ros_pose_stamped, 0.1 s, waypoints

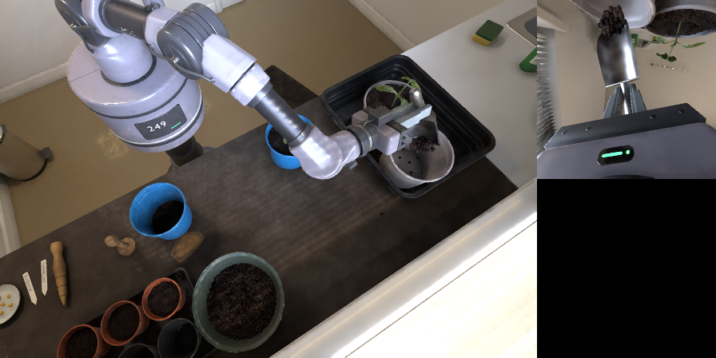R 602 519 1193, 1 100 -8, -93 -2 -37, 17. Camera 780 52 1712, -36 17 -92, 50 86 -4
pose: {position: {x: 0.6020, y: 0.5189, z: 1.1928}, orientation: {x: -0.607, y: 0.414, z: 0.378, w: 0.563}}
gripper: {position: 0.0172}

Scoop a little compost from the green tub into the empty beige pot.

pose: {position: {x: 0.6218, y: 0.5114, z: 1.1872}, orientation: {x: -0.498, y: 0.484, z: 0.440, w: 0.568}}
gripper: {position: 0.0000}
